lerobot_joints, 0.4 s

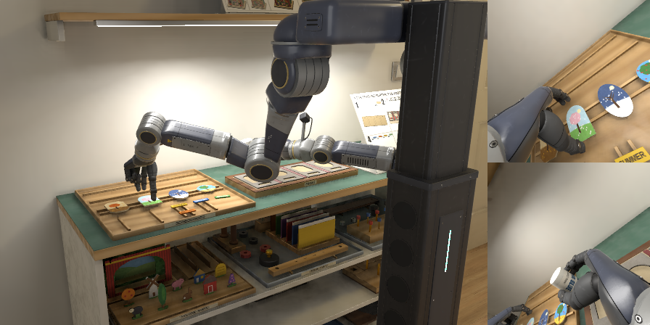R joints -81 -4 46 96 -25 -11 112, 490 80 971, 38 91 -15, 92 -38 0, 33, tips 15 22 124, 23 70 126, 7 70 125, -10 42 57, -22 41 53. L joints -3 38 57 83 -2 -83 -55, 520 415 885, 0 0 -100, -100 1 0, 86, tips 15 4 124, 24 -97 126, 7 -97 125, -10 -40 66, -21 -39 59. Torso joints 627. Base. Camera -711 851 1337, 82 -51 -28, -53 -85 -1
{"right_j1.pos": -81.0, "right_j2.pos": -3.7, "right_j3.pos": 45.9, "right_j4.pos": 96.0, "right_j5.pos": -24.7, "right_j6.pos": -11.2, "right_j7.pos": 112.3, "right_grip.pos": 35, "right_thumb_x.pos": 15.4, "right_thumb_y.pos": 21.9, "right_thumb_z.pos": 124.3, "right_index_x.pos": 23.4, "right_index_y.pos": 70.2, "right_index_z.pos": 125.8, "right_middle_x.pos": 6.9, "right_middle_y.pos": 70.4, "right_middle_z.pos": 125.2, "right_ring_x.pos": -9.7, "right_ring_y.pos": 42.5, "right_ring_z.pos": 57.3, "right_little_x.pos": -21.5, "right_little_y.pos": 40.9, "right_little_z.pos": 52.5, "left_j1.pos": -2.9, "left_j2.pos": 38.2, "left_j3.pos": 57.5, "left_j4.pos": 83.3, "left_j5.pos": -1.8, "left_j6.pos": -82.7, "left_j7.pos": -55.2, "left_grip.pos": 89, "left_thumb_x.pos": 15.4, "left_thumb_y.pos": 3.5, "left_thumb_z.pos": 124.4, "left_index_x.pos": 23.9, "left_index_y.pos": -97.5, "left_index_z.pos": 125.5, "left_middle_x.pos": 6.6, "left_middle_y.pos": -97.2, "left_middle_z.pos": 125.3, "left_ring_x.pos": -9.5, "left_ring_y.pos": -39.8, "left_ring_z.pos": 66.2, "left_little_x.pos": -20.8, "left_little_y.pos": -39.4, "left_little_z.pos": 59.3, "t1.pos": 627.0, "forward.pos": 0.0, "left.pos": 0.0, "turn_left.pos": 0.0}

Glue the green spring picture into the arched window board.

{"right_j1.pos": -73.8, "right_j2.pos": -3.2, "right_j3.pos": 39.4, "right_j4.pos": 95.4, "right_j5.pos": -23.3, "right_j6.pos": -10.3, "right_j7.pos": 110.3, "right_grip.pos": 20, "right_thumb_x.pos": 15.4, "right_thumb_y.pos": 29.9, "right_thumb_z.pos": 123.3, "right_index_x.pos": 23.6, "right_index_y.pos": 66.1, "right_index_z.pos": 124.3, "right_middle_x.pos": 6.5, "right_middle_y.pos": 66.2, "right_middle_z.pos": 124.1, "right_ring_x.pos": -9.8, "right_ring_y.pos": 42.7, "right_ring_z.pos": 57.2, "right_little_x.pos": -21.2, "right_little_y.pos": 40.9, "right_little_z.pos": 52.5, "left_j1.pos": -3.2, "left_j2.pos": 37.8, "left_j3.pos": 57.6, "left_j4.pos": 83.6, "left_j5.pos": -1.6, "left_j6.pos": -82.6, "left_j7.pos": -55.1, "left_grip.pos": 90, "left_thumb_x.pos": 15.3, "left_thumb_y.pos": 4.2, "left_thumb_z.pos": 124.5, "left_index_x.pos": 23.8, "left_index_y.pos": -97.6, "left_index_z.pos": 125.4, "left_middle_x.pos": 6.5, "left_middle_y.pos": -97.4, "left_middle_z.pos": 125.3, "left_ring_x.pos": -9.6, "left_ring_y.pos": -39.8, "left_ring_z.pos": 66.3, "left_little_x.pos": -20.7, "left_little_y.pos": -39.5, "left_little_z.pos": 59.3, "t1.pos": 626.3, "forward.pos": -0.1, "left.pos": 0.0, "turn_left.pos": 0.0}
